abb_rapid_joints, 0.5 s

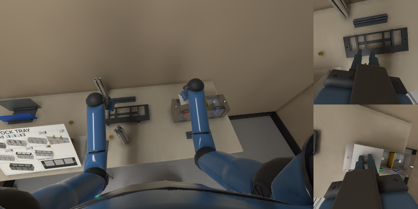R joints 2 15 96 -3 -86 -27, 612 -247 197, 42 -7 -91, 36 -90 23, 15. L joints 1 10 101 0 -86 -20, 587 224 190, 44 0 -90, -29 -95 -14, 25. Torso joints 845. Base. Camera 100 -6 908, 55 -6 -83, -10 -99 0
T_ROB_R: MoveAbsJ [2.2,15.2,96.0,-3.0,-86.3,-26.8], vmax, fine, tool0;
T_ROB_R: g_MoveTo 14.6;
T_ROB_L: MoveAbsJ [1.0,10.3,101.3,0.2,-85.5,-19.6], vmax, fine, tool0;
T_ROB_L: g_MoveTo 24.8;
Set_torso [845.0];
Set_base [0.0,0.0,0.0];

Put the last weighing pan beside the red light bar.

T_ROB_R: MoveAbsJ [2.0,14.3,90.0,-3.1,-79.6,-26.2], vmax, fine, tool0;
T_ROB_R: g_MoveTo 0.2;
T_ROB_L: MoveAbsJ [0.8,10.3,101.3,0.1,-85.6,-19.4], vmax, fine, tool0;
Set_base [0.2,-0.6,0.0];
